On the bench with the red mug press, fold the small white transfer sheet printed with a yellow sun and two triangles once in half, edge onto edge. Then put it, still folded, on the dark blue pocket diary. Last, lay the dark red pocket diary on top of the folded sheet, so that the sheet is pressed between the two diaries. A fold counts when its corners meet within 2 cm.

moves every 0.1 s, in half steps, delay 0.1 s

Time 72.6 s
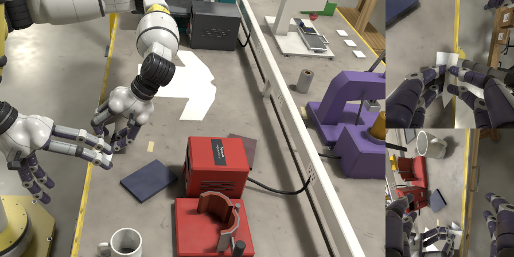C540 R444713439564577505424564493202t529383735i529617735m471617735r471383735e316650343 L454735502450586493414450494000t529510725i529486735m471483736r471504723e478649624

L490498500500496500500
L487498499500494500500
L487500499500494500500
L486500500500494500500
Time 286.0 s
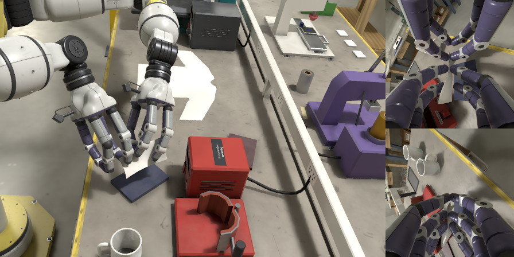C540 R471709452546577455445564553000t530492735i529511735m471507733r471484737e363627396 L491712467491562422445563555001t530511734i529484734m471477735r471523735e473656648

Li500505498
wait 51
Lt500497501i500499500m500505500r500495500
Lm500506500
Lt500496500m500506500r500495500
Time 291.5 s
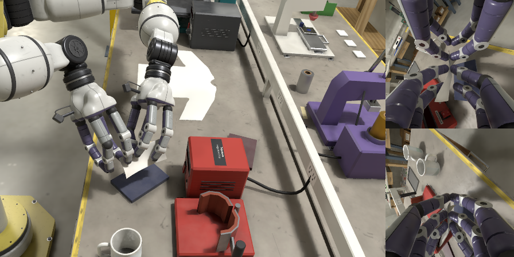C540 R471709452546577455445564553000t530492735i529511735m471507733r471484737e363627396 L491712467491562422445563555001t530510735i529484735m471480735r471520735e473656648

Lt500495500m500506500r500495500
Lm500506500r500495500
Lt500498500m500506500r500495500
Lt500499499i500502499m500506499r500494500
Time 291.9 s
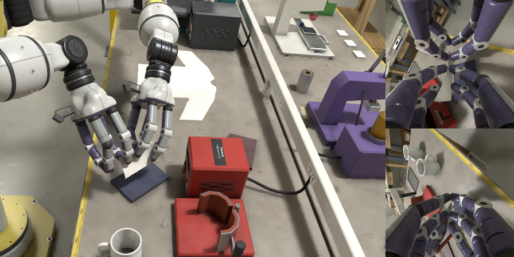C540 R471709452546577455445564553000t530492735i529511735m471507733r471484737e363627396 L491712467491562422445563555001t530508736i529481735m471486735r471515735e473656648

Lm500507499r500494500
Lm500507499r500493499
Lm500502499r500492498
Lt500495498i500506498m500507497r500492496
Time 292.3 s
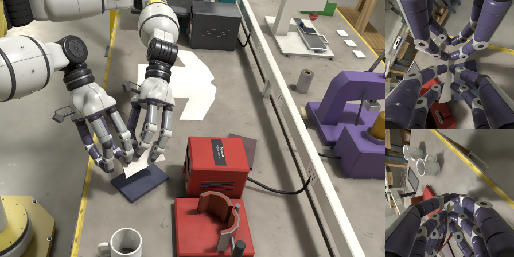C540 R471709452546577455445564553000t530492735i529511735m471507733r471484737e363627396 L491712467491562422445563555002t530509736i529482735m471488736r471514737e473656648

Lt500490496i500512496m500513494r500486494
Lt500487494i500517493m500520491r500481491
Lt500486494i500518493r500480491
hold
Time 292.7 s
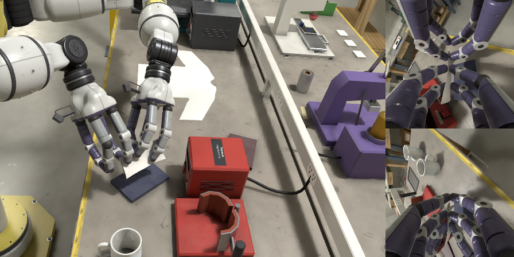C540 R471709452546577455445564553000t530492735i529511735m471507733r471484737e363627396 L491712467491562422445563555000t530508735i529483735m471488735r471512736e473656648

hold
hold
hold
hold
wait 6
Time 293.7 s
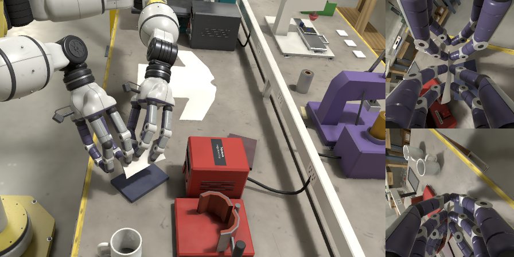C540 R471709452546577455445564553000t530492735i529511735m471507733r471484737e363627396 L491712467491562422445563555000t530508735i529483735m471488735r471512736e473656648

hold
hold
hold
hold
hold
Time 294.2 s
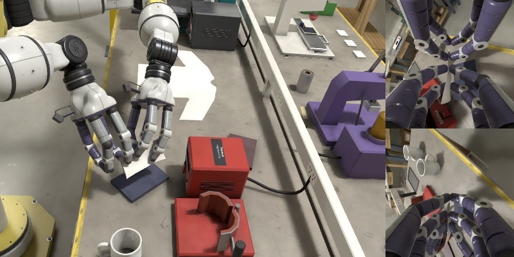C540 R471709452546577455445564553000t530492735i529511735m471507733r471484737e363627396 L491712467491562422445563555000t530508735i529483735m471488735r471512736e473656648

hold
hold
hold
hold
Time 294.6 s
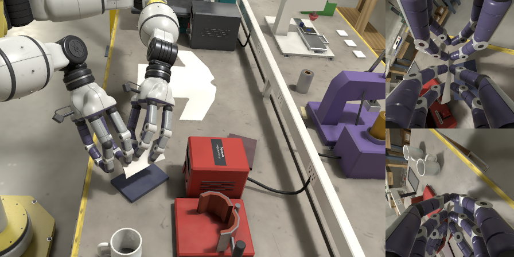C540 R471709452546577455445564553000t530492735i529511735m471507733r471484737e363627396 L491712467491562422445563555000t530508735i529483735m471488735r471512736e473656648

hold
hold
hold
hold
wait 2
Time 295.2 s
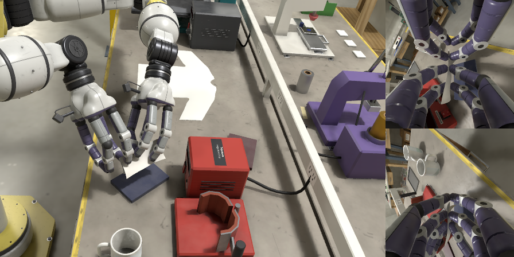C540 R471709452546577455445564554000t530492735i529511735m471507733r471484737e363627396 L491712467491562422445563556000t530508735i529483735m471488735r471512736e473656648

hold
hold
hold
hold
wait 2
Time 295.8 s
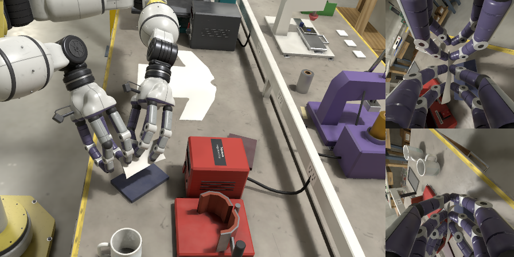C540 R471709452546577455445564554000t530492735i529511735m471507733r471484737e363627396 L491712467491562422445563556000t530508735i529483735m471488735r471512736e473656648

hold
hold
hold
Lt500500498i500504500m500499499r500502499
Lm500497500r500503500
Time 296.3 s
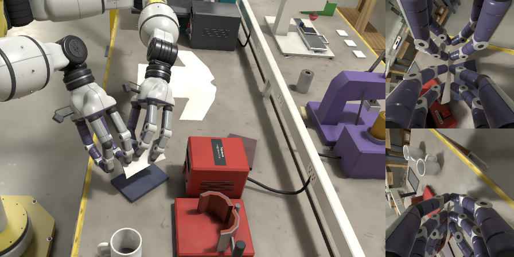C540 R471709452546577455445564554000t530492735i529511735m471507733r471484737e363627396 L491712467491562422445563555000t530508735i529483735m471488735r471512736e473656648

Lr500503500
Lt500497497m500497499r500503499
Lm500497499r500503499
Lm500497500r500503500
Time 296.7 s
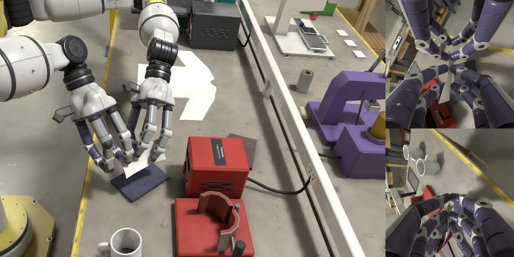C540 R471709452546577455445564553000t530492735i529511735m471507733r471484737e363627396 L491712467491562422445563555000t530510734i529484735m471485735r471515735e473656648

Lm500496500r500504500
Lm500496500
hold
hold
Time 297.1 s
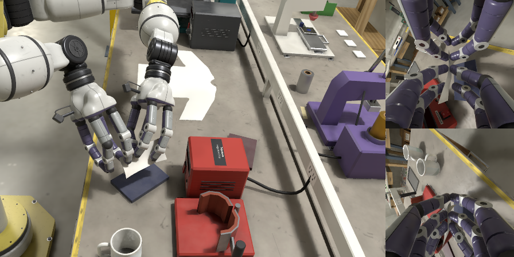C540 R471709452546577455445564553000t530492735i529511735m471507733r471484737e363627396 L491712466491562422445563555000t530510733i529484736m471480734r471520735e473656648

hold
hold
L498500501500498497500
L498498501504496495500
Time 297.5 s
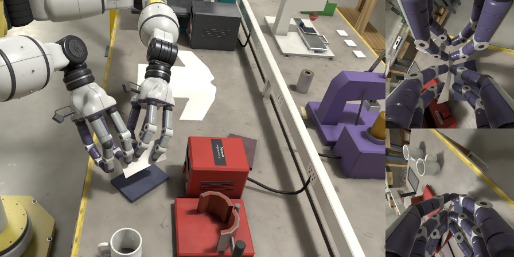C540 R471709452546577455445564553000t530492735i529511735m471507733r471484737e363627396 L491712467492562422445563555000t530510733i529484736m471480734r471520735e472656648

L498496501505494494500
L498494501507492493500
L497496502510490493500
L497496502509490491500
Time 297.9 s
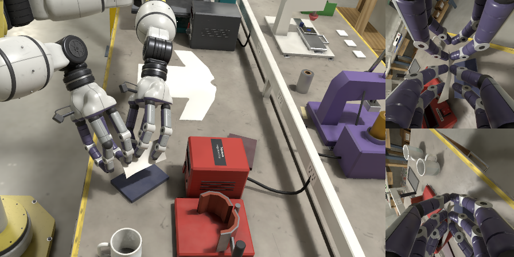C540 R471709452546577455445564553000t530492735i529511735m471507733r471484737e363627396 L491712467498565424445563555000t530510733i529484736m471479734r471520735e472651647

L496496501509492491500e499464488
L497496502509492491500
L500494500508492494500
L498498501505494497500
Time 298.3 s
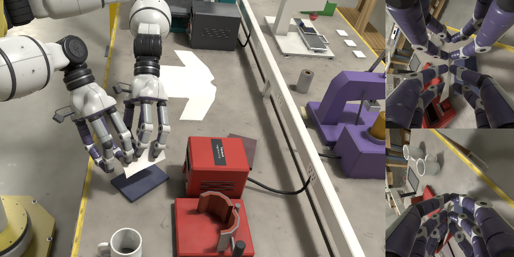C540 R471709452546577455445564553000t530492735i529511735m471507733r471484737e363626396 L491711467506568427445563555000t530510733i529484736m471479734r471520735e472646646

hold
L501500502502500499500
L500500500
hold
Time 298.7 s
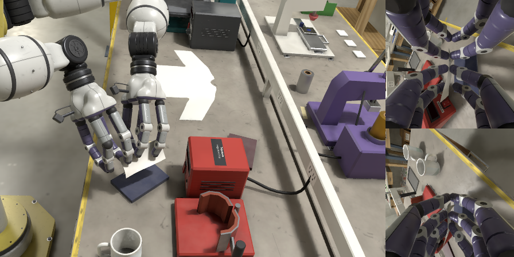C540 R471709452546577455445564553000t530492735i529511735m471507733r471484737e363627396 L491711468509570429445563555000t530510733i529484736m471479734r471520735e472644645

hold
hold
Lt500499502i500508499m500504500r500495500
hold
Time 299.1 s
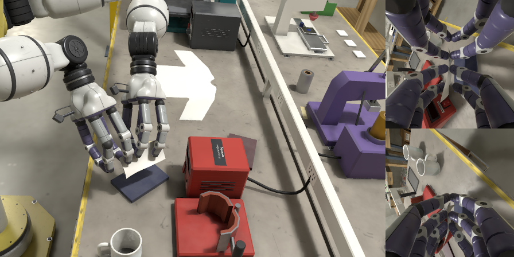C540 R471709452546577455445564553000t530492735i529511735m471507733r471484737e363627396 L491711468509570429445563555000t530510733i529484736m471479734r471520735e472644644

Lt500498501i500509498m500504500r500495500
Lt500502500i500504498m500505500r500495500
Lr500495500
Lm500505500r500495500
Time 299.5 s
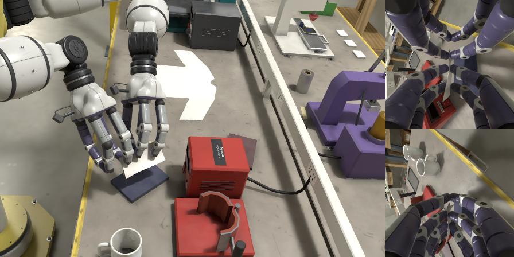C540 R471709452546577455445564553000t530492735i529511735m471507733r471484737e364627396 L491711468509570429445563555000t530512735i529486737m471485734r471514735e472644644

Lm500505500r500495500
Lm500505500r500494500
Lm500507500r500493499
Lt500496499i500507498m500506498r500493497
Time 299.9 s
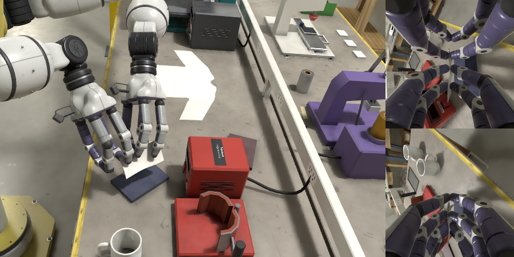C540 R471709452546577455445564553000t530492735i529511735m471507733r471484737e364627396 L491711468509570429445563555001t530513735i529487736m471486736r471512736e472644644

Lt500491497i500513495m500513494r500487494
Lt500487495i500519492m500519491r500480491
Lt500486494i500521491m500520491r500479490
hold
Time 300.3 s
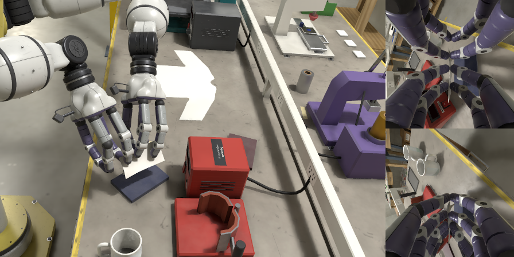C540 R471709452546577455445564553000t530492735i529511735m471507733r471484737e364627396 L491711468509570429445563555000t530512735i529487736m471487736r471512736e472644644

hold
hold
hold
hold
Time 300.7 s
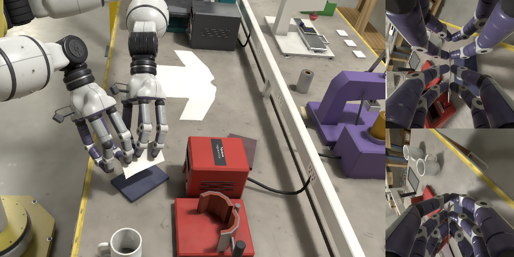C540 R471709452546577455445564553000t530492735i529511735m471507733r471484737e364627396 L491711468509570429445563555000t530512735i529487736m471487736r471512736e472644644

hold
hold
hold
hold
hold
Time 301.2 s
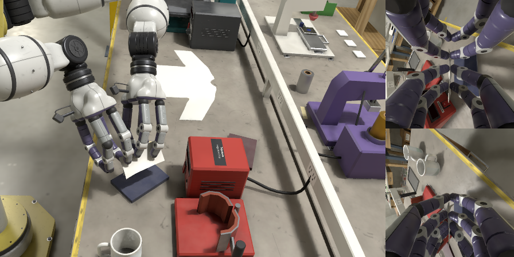C540 R471709452546577455445564553000t530492735i529511735m471507733r471484737e364627396 L491711468509570429445563555000t530512735i529487736m471487736r471512736e472644644

hold
hold
hold
hold
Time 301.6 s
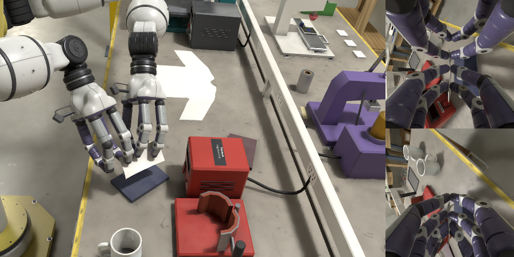C540 R471709452546577455445564553000t530492735i529511735m471507733r471484737e364627396 L491711468509570429445563555000t530512735i529487736m471487736r471512736e472644644

hold
hold
hold
hold
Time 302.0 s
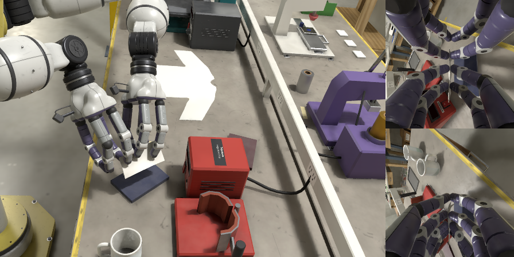C540 R471709452546577455445564553000t530492735i529511735m471507733r471484737e364627396 L491711468509570429445563555000t530512735i529487736m471487736r471512736e472644644

hold
hold
hold
hold
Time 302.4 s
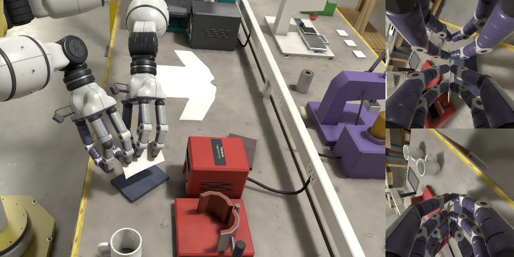C540 R471709452546577455445564553000t530492735i529511735m471507733r471484737e364627396 L491711468509570429445563555000t530512735i529487736m471487736r471512736e472644644

hold
hold
hold
hold
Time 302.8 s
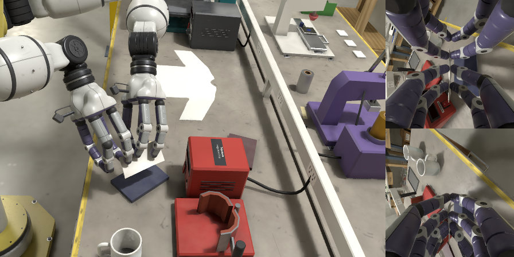C540 R471709452546577455445564553000t530492735i529511735m471507733r471484737e364627396 L491711468509570429445563555000t530512735i529487736m471487736r471512736e472644644

hold
hold
hold
hold
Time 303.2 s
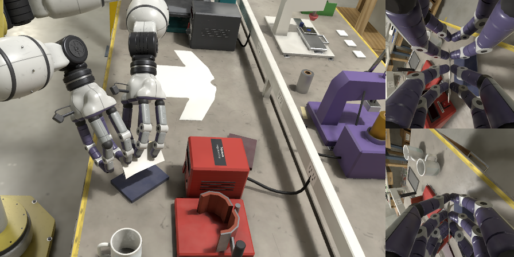C540 R471709452546577455445564553000t530492735i529511735m471507733r471484737e364627396 L491711468509570429445563555000t530512735i529487736m471487736r471512736e472644644

hold
hold
Ri500464481m500468483
Rt500516491i500474486m500477488r500532483
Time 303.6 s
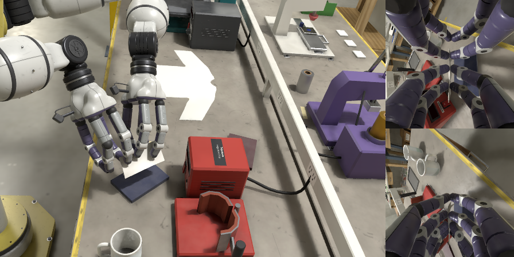C540 R471709452546577455445564553000t530492735i529511735m471507733r471484737e364627396 L491711468509570429445563555000t530512735i529487736m471487736r471512736e472644644

Rt500499497i500494495m500498497r500511492
Rt500486500i500511499m500514501r500495497
Rt500486501i500514501m500517502r500492498
Ri500513502m500517503r500489500
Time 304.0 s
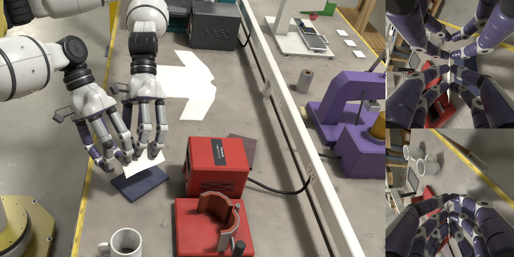C540 R471709452546577455445564553006t530483734i529514733m471514733r471484734e364627396 L491711468509570429445563555000t530512735i529487736m471487736r471512736e472644644

Rm500507501r500494500
Rm500501500
Rt500499500
hold
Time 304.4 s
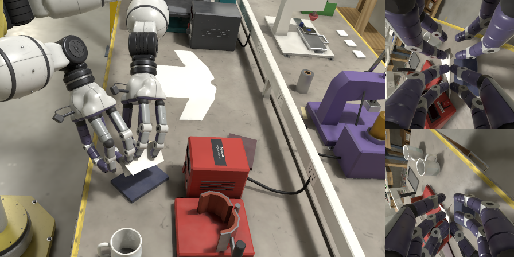C540 R471709452546577455445564553022t530476735i529524735m471525735r471475734e363627396 L491711468509570429445563555000t530512735i529487736m471487736r471512736e472644644

R499500498
R494500495
R486500488
R478498479
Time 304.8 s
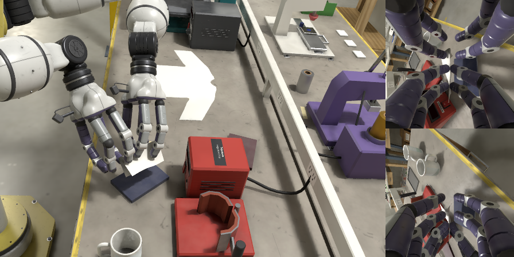C540 R471709451546577455445564553023t530476735i529524735m471525735r471475734e363626395 L491711468509570429445563555000t530512735i529488736m471487736r471512736e472644644

R472496473501500502500
R470498475
R472498473502500503500
R477500474506500505500
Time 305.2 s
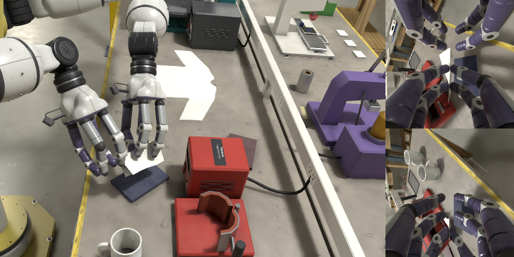C540 R465709446546577455445564553023t530476735i529524735m471525735r471475734e359626389 L491711467509570429445563555000t530512735i529488736m471487736r471512736e472644644

R485502479511502509500
R494504485518500515500 L502502499499500496500
R501504487521500517500 L503506498499502488500
R502504486524498517500 L504508495501504480500
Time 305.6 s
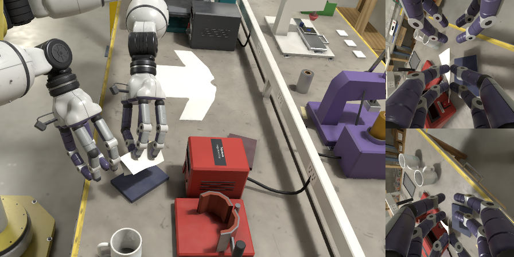C540 R461709442542582461441557558023t530476735i529524735m471525735r471475734e355627382 L491711467510570429446564555000t530512735i529488736m471487736r471512736e472644645

R504504488524498517500 L503510493501504477500
R505504487524498517500 L504510492500502476500e500492493
R504506488524500517500 L504512492499502474500
R502508486524500517500 L504512492498504472500
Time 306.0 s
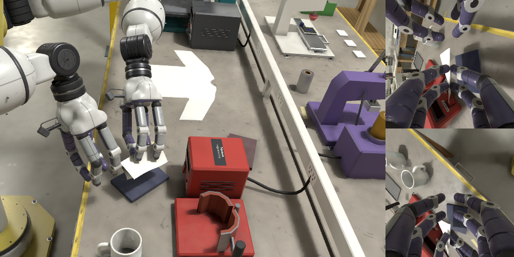C540 R462710441531592477434538565023t530476735i529524735m471525735r471475734e353633376 L492713466519568429458571556000t530512735i529488736m471487736r471512736e472643643

R505504487523498516500 L506508491499504474500
R504506488523498516500 L504508495499502478500
R502506486522498514500 L505508497500502486500
R502508486522500514500 L502522499492500489500
